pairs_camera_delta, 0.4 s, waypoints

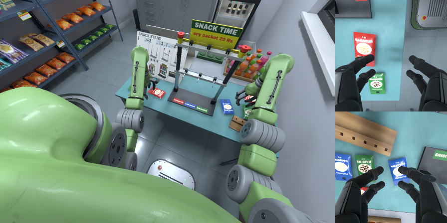R 450 -55 667, -1 51 86, -97 -20 11, 30, tips 19 -23 147, 18 23 146, -18 23 146, -18 -22 147. L -130 -130 740, 0 52 86, -43 77 -47, 73, tips 18 45 146, 18 -44 147, -18 -44 147, -18 44 146. Base. Camera 680, 0 -51 -86

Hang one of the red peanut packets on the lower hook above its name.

R: position x=+0 y=+0 z=+0 grip=+1 thumb thumb_x=+0 thumb_y=+0 thumb_z=+0 index index_x=+0 index_y=+0 index_z=+0 ring ring_x=+0 ring_y=+0 ring_z=+0 | L: position x=+64 y=-47 z=+66 rotation rx=+0.5 ry=+3.2 rz=+5.6 grip=+21 thumb thumb_x=+0 thumb_y=+10 thumb_z=+0 index index_x=+0 index_y=-11 index_z=+0 middle middle_x=+0 middle_y=-11 middle_z=+0 ring ring_x=+0 ring_y=+11 ring_z=+0 | base forward=+0 left=+0 turn_left=+0.0
